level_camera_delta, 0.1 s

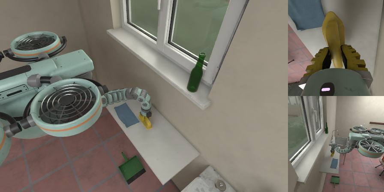R 28 976 733, 0 100 1, 89 0 45, 23. Camera 1961, 1 71 70, 100 -2 0

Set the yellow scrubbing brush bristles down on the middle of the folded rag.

R463501533499497501484
